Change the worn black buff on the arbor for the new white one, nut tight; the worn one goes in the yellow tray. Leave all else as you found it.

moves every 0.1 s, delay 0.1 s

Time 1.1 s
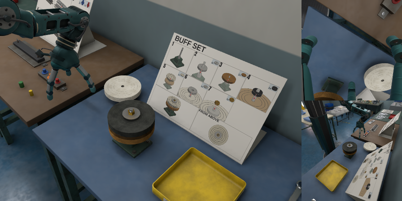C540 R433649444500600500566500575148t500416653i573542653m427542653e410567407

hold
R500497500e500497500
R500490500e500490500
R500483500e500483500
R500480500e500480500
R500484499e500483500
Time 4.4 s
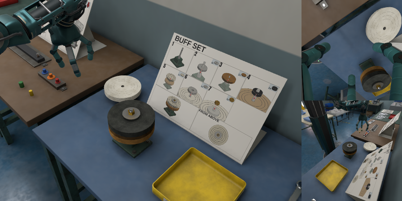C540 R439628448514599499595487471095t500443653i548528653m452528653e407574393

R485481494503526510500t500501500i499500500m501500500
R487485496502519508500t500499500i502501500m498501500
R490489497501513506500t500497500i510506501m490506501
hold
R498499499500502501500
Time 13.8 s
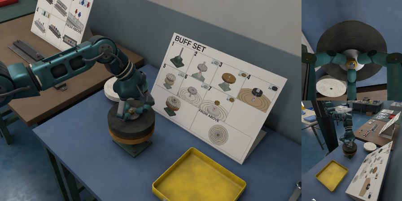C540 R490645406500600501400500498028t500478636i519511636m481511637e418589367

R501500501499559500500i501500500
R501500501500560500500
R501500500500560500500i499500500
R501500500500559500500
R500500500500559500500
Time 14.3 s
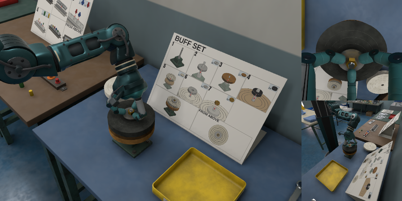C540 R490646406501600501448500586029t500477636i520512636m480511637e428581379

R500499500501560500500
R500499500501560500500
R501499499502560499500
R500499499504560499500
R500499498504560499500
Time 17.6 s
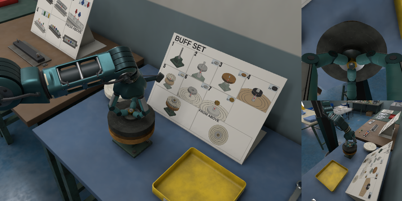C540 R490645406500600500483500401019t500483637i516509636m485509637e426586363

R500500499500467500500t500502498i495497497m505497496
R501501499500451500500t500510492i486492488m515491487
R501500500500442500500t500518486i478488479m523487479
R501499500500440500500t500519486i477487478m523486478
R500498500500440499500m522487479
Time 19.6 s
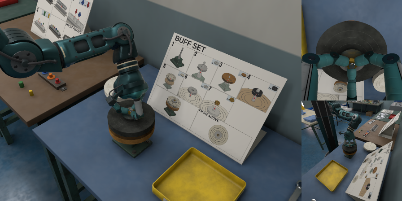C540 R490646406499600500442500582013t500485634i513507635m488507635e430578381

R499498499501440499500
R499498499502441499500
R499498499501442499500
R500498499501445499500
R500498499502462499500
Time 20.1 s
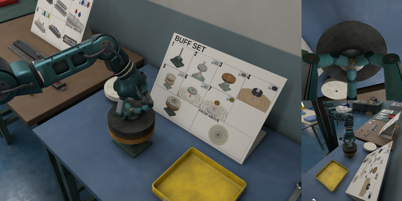C540 R490646406499600498400499492012t500485634i513507635m488507635e419588369

hold
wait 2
Rt500510494i485491488m514491489
Rt500502499i497498499m503498499
R500498499501502500500t500499500i500500501m500500501
R500499500501504500500t500499500i501500500m499500500
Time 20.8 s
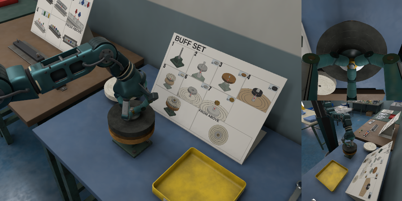C540 R490645406500600499405500468013t500485635i513508635m487507635e417590366

R500500500501509500500t500498499i501501499m500500499
R500500500501516500500t500498499i502501499m499500499
R499500500500533500500t500494499i505503499m495503499
R499500501500549500500t500495501i504503501m494503500
R500500501500558500500
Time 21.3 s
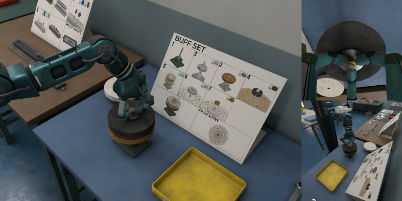C540 R490645405500600500400500494021t500481635i516509635m484509636e418589368

R501500501500560500500i502501501m498501501
R501500501500560500500t500500501
R501500501500560500500
R500499500500560500500
R500499500500560500500
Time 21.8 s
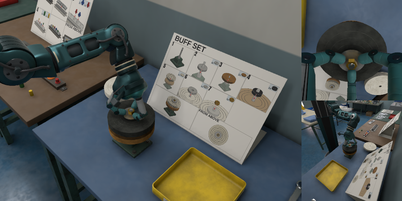C540 R490645406500600501445500583029t500477636i520511636m480512636e429580379

R500499500501559500500
R500499500502559499500
R500499499503560499500
R500498499504560499500
R500498499504560499500
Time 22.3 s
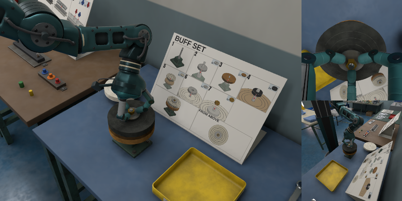C540 R490645406503600501536498593029t500477636i520511636m480511636e445563386

R500500499503559500500
R501500499502559503500
R501500500502560504500
R502501501502560503500
R500502500501560503500
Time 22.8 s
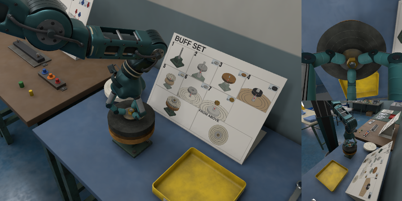C540 R490645405504600501600496503029t500477636i520511636m480511636e451561379

R500501500501560502500
R500500499501559501500
R500501499501560500500
R500500500501560499500
R499501500501560499500
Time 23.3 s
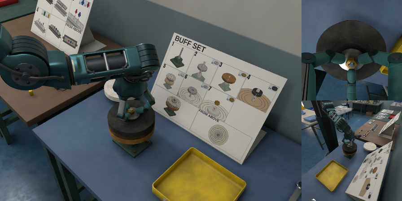C540 R490645405500600499552499415029t500477636i520511636m480511636e439578367

R499500501501555499500
R500500501501536499500
hold
hold
R500501499500500500500
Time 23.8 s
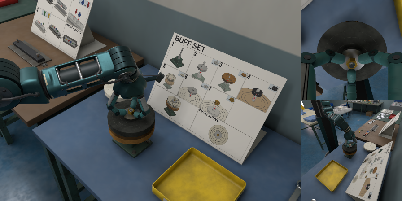C540 R490645406500600501480501402029t500477636i520511636m480511636e426587363

hold
hold
Rt500503500i498499500m502499500
R500500500499499500500t500505500i496498500m504498500
R500500500499498500500t500505500m504498500
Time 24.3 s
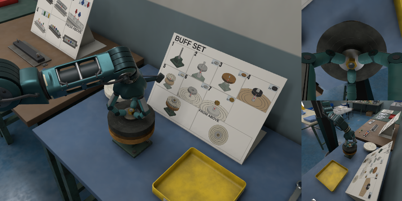C540 R490645405500600501480501402028t500478636i520511636m480511636e425587363

R500500500500496500500t500504500i496498500m504498500
R500500500500492500500t500504500i496498500m504498500
R500499500500484500500t500499500i496498500m504498500
R500499500500467500500t500498500i498499500m504497500
R500500499500451500500t500507495i491495493m509495493
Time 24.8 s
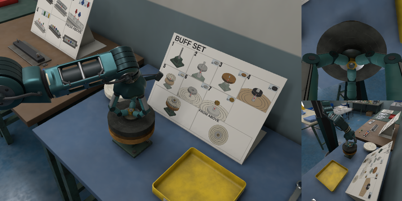C540 R490645406500600500493500400017t500483637i515508637m485508637e427586363

R501500500500442500500t500516489i482489484m518490484
R501500500500440500500t500521484i475486475m523486475
R501499500500440500500t500519486i476486477m522487478
R500498500499441499500i477487479
R500497500499441498500t500517487m522488480
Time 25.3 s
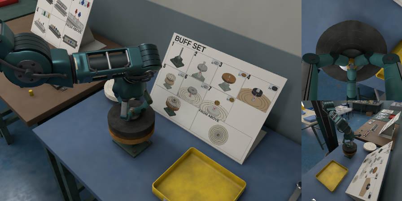C540 R490646405501600500578499438012t500485635i513507635m488507634e443573370

R500498500499440497500
R499498500499440497500
R499498500499441497500
R499498500498441498500
R499498500497440500500
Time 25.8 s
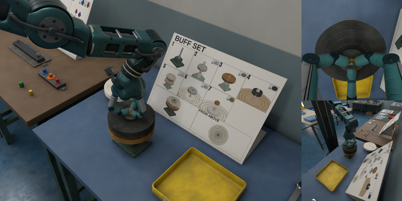C540 R490646405505600502593495537012t500485634i513508635m488507635e451559382

R499498500496440501500
R499498500496440501500
R499499500497441501500
R499499500498441500500
R499499500499440500500
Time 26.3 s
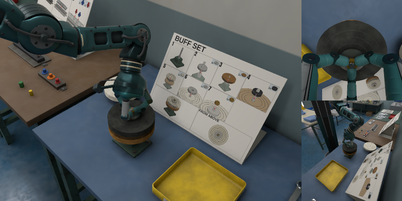C540 R490645406501600500513499599012t500485634i513507635m488507635e441567386

R499499500500440500500
R499499500500440499500
R499499500501440499500
R499499499501440499500
R499499499501440499500
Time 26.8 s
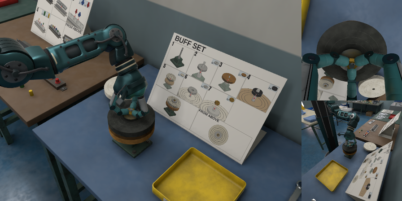C540 R490645406499600499420500560012t500485634i513507635m488507635e424583376

R499499499501441499500
R499498499501445499500
R500498499502463499500i476488478m523488479
R500498499502484499500i476488478m523489479
Ri476488478m523489479
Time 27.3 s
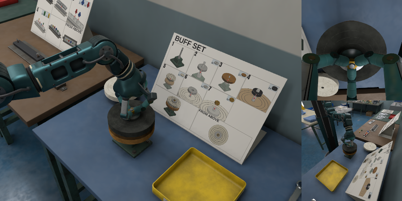C540 R490645406500600498404499471012t500485634i513507635m488507635e417589366

Ri476488478m523489479
Rt500514490i480490483m519490484
Rt500505497i491496495m508496495
R500498499501501500500t500499500i499500500m501500500
R500499499501502500500t500499500i501500500m499500500
R500499500501504500500t500499499i501501499
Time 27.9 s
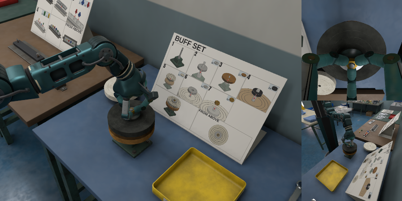C540 R490645406500600499405500468015t500484635i514508636m487508636e417590366

R500500500502508500500t500498499i501501499m499500499
R500500500501515500500t500495499i504502499m496502499
R499500500501532500500t500494501i505503501m495503500
R499500501501548500500t500496501m494503500
R500500501500557500500t500498501m497502501
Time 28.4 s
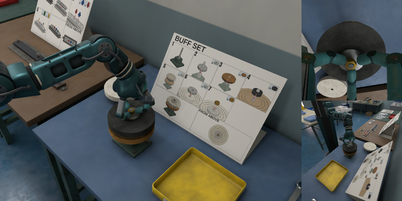C540 R490645405500600500400500502026t500478635i518510635m482510635e418589367

R501499502500560500500t500500501
R501499501500560500500
R501500500500560500500
R500500500500559500500
R500499500500559500500
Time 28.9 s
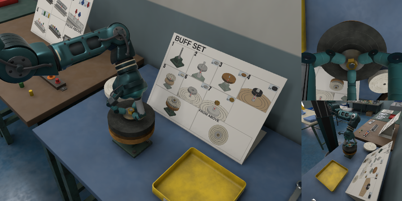C540 R490645406501600501452500588029t500477636i520511636m480512636e428580379

R500499500501560500500
R500499500501560500500
R500499499502559499500
R500498499503559498500
R500499499504560499500
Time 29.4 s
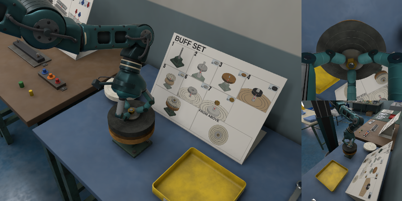C540 R490645406504600501553497585029t500477636i520511636m480512636e445563386

R500499499504560500500
R500500499503560502500
R501501500502559504500
R502501501501559504500
R501501500501560503500
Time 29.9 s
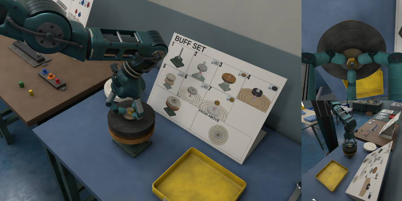C540 R490645405503600500600497495029t500477636i520511636m480512636e451561379

R500501500501560501500
R500500499501560500500
R499500500501559500500
R499501500501560500500
R500501500501560499500
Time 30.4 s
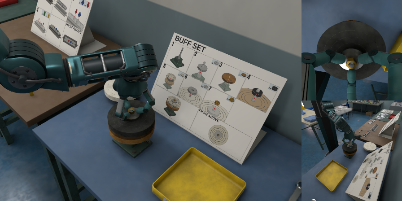C540 R490645405500600499545499411029t500477636i520511636m480512636e439578367

R500501500501557499500
R499500500501538499500
R499500501500516499500
hold
hold
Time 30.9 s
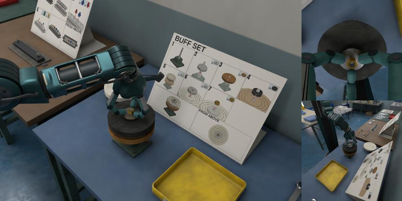C540 R490645406500600500480500402029t500477636i520511636m480512636e425587363

R501500499t500502500i498499500m502499500
R500500499500499500500t500505500i496498500m504498500
R500500499500498500500t500505500
R500500500500496500500t500504500i496498500m504498500
R500499500500492500500t500504500i496498500m504498500
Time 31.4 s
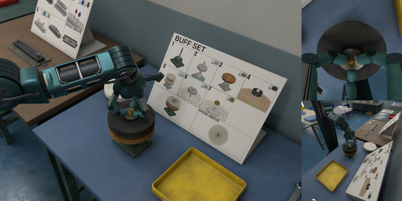C540 R490645405500600500482500402021t500482636i516510636m483510636e425587363

R500500500500484500500i496498500m504498500
R500500499500467500500t500498500i499500500m504498500
R500500499500451500500t500500499i499499499m501500499
R500500500500442500500t500508494i489494492m510494492
R501500500500440500500t500517488i480488483m518490484
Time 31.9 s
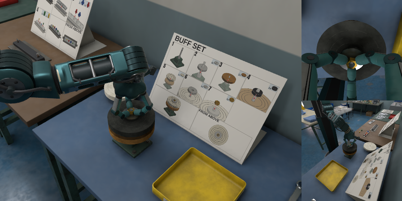C540 R490645405501600500536500407017t500482637i515509637m486508636e433582365

R501499500499440500500t500521484i475485476m523486477
R500498500499441499500t500519486m522487479
R500498500500441498500i477486479
R500498500500440498500
R500498500499440497500
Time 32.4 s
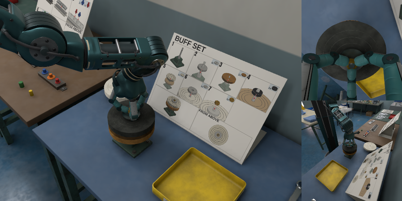C540 R490645405503600501599497485012t500485635i513507635m488507634e449566375

R499497500499440497500
R500498500498441498500
R500498500497441500500
R500498500496441501500
R500498500497440501500
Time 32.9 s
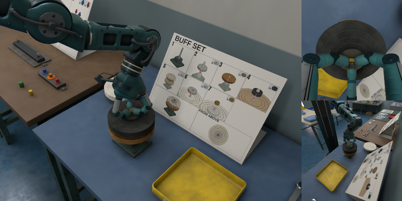C540 R490645406503600502561496579012t500486635i513507635m488507635e449559385

R500498500497440501500
R500498500498441500500
R499499500499441500500i477486478
R499499500500440499500
R499499500500440499500
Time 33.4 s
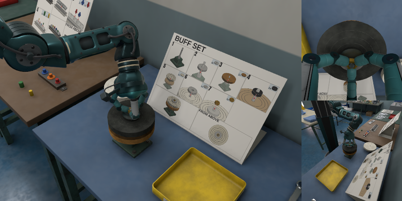C540 R490645406500600500461500592012t500486635i513507635m488507635e434575383

R499499500500440500500
R499499499500440500500
R499499499500441500500
R499499499500442499500
R500499499501445499500
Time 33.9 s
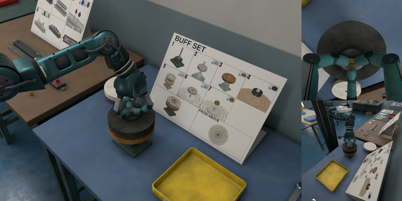C540 R490645406499600499402499521012t500486635i513507635m488507635e420587371

R500498499502463500500
R500498499501485500500
hold
hold
Rt500510493i486491489m514492489
R500499499501501501500t500501499i498499499m502499499
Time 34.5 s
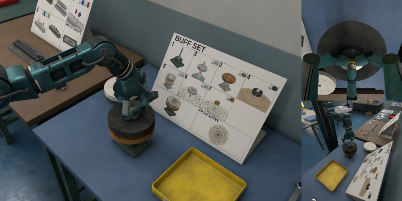C540 R490645406501600499405500468012t500486635i513507635m488507635e417590366

R500499499501502501500t500499500i500500501m500500501
R500499500501504500500t500499500i501500500m499500500
R500500500500509500500t500498499i501501499m499500499
R500501500500516500500t500498499i502501499m499501499
R499501500500533501500t500494500i505503499m495503499
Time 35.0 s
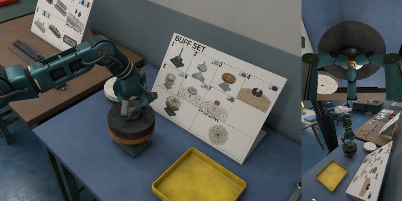C540 R490644406501600500403501474017t500483636i515508636m485508636e417590366

R499500500500549501500m495503500
R500500501500558500500t500496501i504502501
R501500501500560500500m498501501
R501500501500560500500
R501499501499559500500
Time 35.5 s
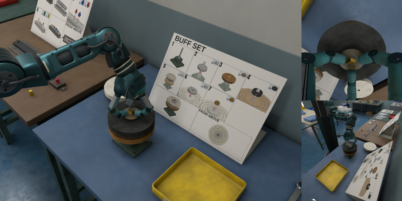C540 R490645406500600501415499553029t500477636i520511636m480511636e423585374

R500499501499559500500
R499499500500560500500
R500499499501560500500
R500499500502560500500
R500499499503560500500
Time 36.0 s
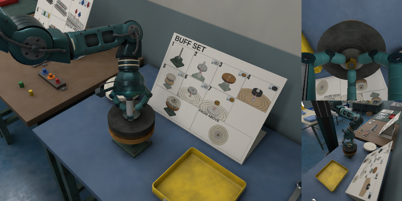C540 R490644406502600501505499600029t500477636i520511636m480512636e439570385

R500499499503559499500
R500499499503559499500
R500499499503560500500
R500500499502560502500
R500501500502560504500
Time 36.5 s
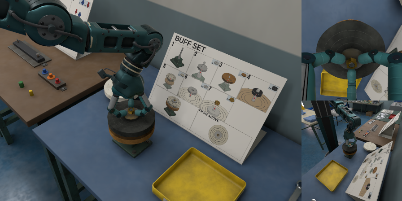C540 R490644406505600502589495544029t500477636i520511636m480512636e450559383

R501501500502560504500
R501501500501560503500
R501501500501559501500
R500501500501559500500
R499501499501560500500
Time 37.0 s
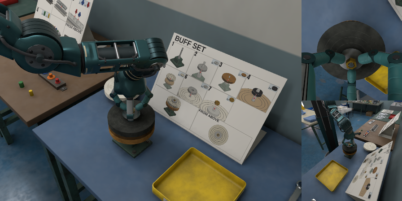C540 R490644406500600500583499444029t500477636i520511636m480512636e445571371

R499500499500560500500
R499500500500560500500
R500500501501555500500
R500500500501535499500
R500500500500514499500
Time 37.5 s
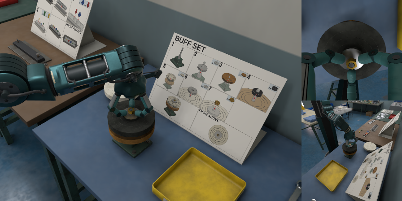C540 R490644406499600500493500400029t500477636i520511636m480512636e428585364

hold
hold
Rt500503500i498499500m502499500
Rt500506500i496498500m504497500
R499500500500498500500
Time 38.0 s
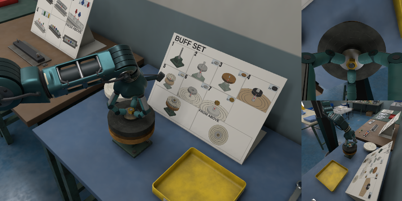C540 R490644406500600500480500402029t500478636i520511636m480511637e426586363

R499500500500496500500t500504500i496497500m504497500
R500500500500492500500t500503500i496497500m504497500
R500500500500484500500t500501500i496498500m504497500
R500500499500467500500t500498500i500500499m505497500
R500500499500450500500t500506496i490494493m509495493
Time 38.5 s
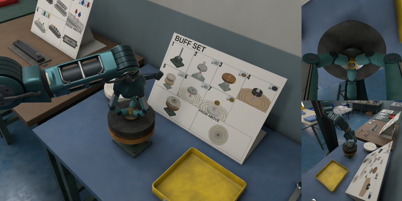C540 R490644406500600500493500400017t500483637i515508637m486508637e427586364

R501500500500442500500t500514490i481489484m518490484
R501500501500440500500t500520484i475485475m523487475
R501499501500440500500t500519485i476486477m522487477
R500498501500439499500t500518487i477487479m522487479
R500497501500440498500t500517488
